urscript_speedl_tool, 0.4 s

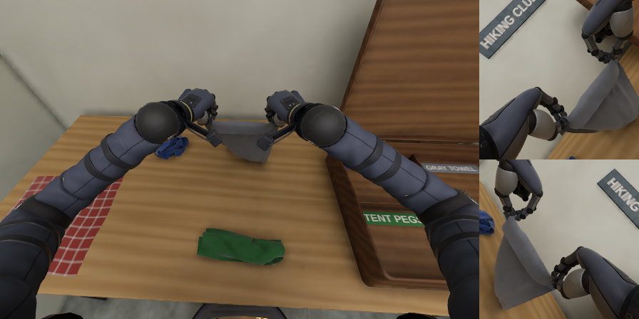R 98 353 445, 3 87 50, -38 -45 81, 0, tips 16 40 123, 24 53 125, 6 53 124, -10 43 56, -22 41 51. L -88 352 453, 3 87 49, -39 47 -80, 0, tips 15 -39 123, 24 -53 125, 7 -54 125, -10 -43 56, -22 -42 51. Base. Head 0 50. Camera 631, 0 77 64, 100 0 0

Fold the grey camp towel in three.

speedl(in_tool([-0.002, 0.000, -0.006, -0.01, 0.00, -0.01]), a=5) # right
rq_move(255) # right
set_thumb([0.000, 0.000, 0.000]) # right
set_index([0.000, 0.000, 0.000]) # right
set_middle([0.000, 0.000, 0.000]) # right
set_ring([0.000, 0.000, 0.000]) # right
set_little([0.000, 0.000, 0.000]) # right
speedl(in_tool([0.000, 0.000, -0.007, 0.02, -0.02, -0.02]), a=5) # left
rq_move(255) # left
set_thumb([0.000, 0.000, 0.000]) # left
set_index([0.000, 0.000, 0.000]) # left
set_middle([0.000, 0.000, 0.000]) # left
set_ring([0.000, 0.000, 0.000]) # left
set_little([0.000, 0.000, 0.000]) # left
set_base([0.000, 0.000, 0.000])
set_head([0.00, 0.00])
